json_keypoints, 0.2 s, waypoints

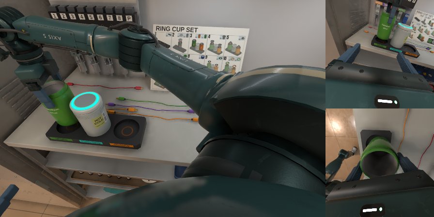R 600 -101 166, 0 0 -100, 77 -63 0, 92. L 434 129 128, 66 -73 -18, -74 -67 0, 105. Base. Head -48 46. Camera 84 -60 484, 47 -52 -72, -74 -67 0
{"right": {"points": [600.0, -100.8, 285.6, 556.8, -65.6, 165.4, 643.7, -136.8, 165.8]}, "left": {"points": [354.4, 216.6, 149.1, 387.2, 87.0, 128.3, 480.0, 170.9, 127.8]}, "base": [0.0, 0.0, 0.000], "head": [-0.832, 0.798]}

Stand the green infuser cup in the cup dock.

{"right": {"points": [589.2, -90.9, 282.7, 549.2, -58.2, 162.7, 629.1, -123.7, 162.7]}, "left": {"points": [354.3, 216.4, 149.0, 387.1, 86.7, 128.1, 479.9, 170.6, 127.7]}, "head": [-0.831, 0.798]}
